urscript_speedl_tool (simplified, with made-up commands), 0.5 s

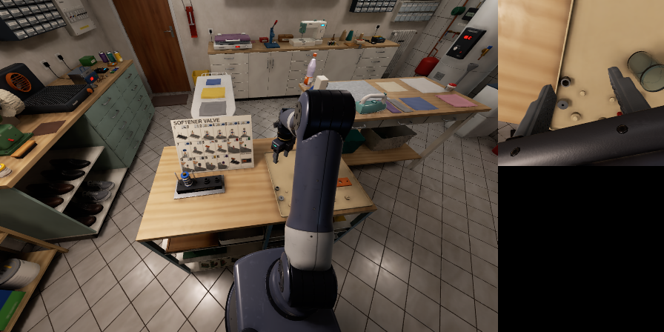R 157 589 573, 0 100 -1, 79 1 62, 63. Base. Head -8 49. Camera 754, 0 75 66, 100 0 0

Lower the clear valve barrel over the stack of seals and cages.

speedl(in_tool([-0.107, 0.194, 0.058, 0.00, 0.01, 0.17]), a=5)
rq_move(109)
set_base([0.000, 0.000, 0.000])
set_head([0.00, 0.00])
